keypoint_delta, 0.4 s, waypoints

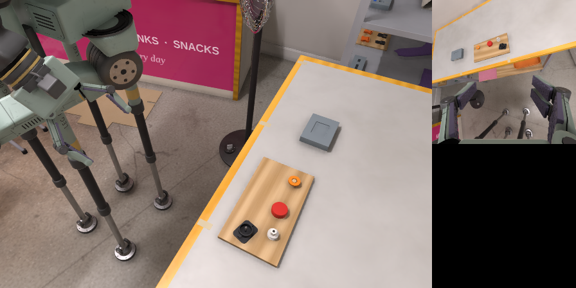R -200 406 391, 57 82 -4, -55 34 -76, 102. Base. Camera 664, -1 74 67, 100 1 0

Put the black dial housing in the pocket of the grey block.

R623541500405565463497485513 B500500500
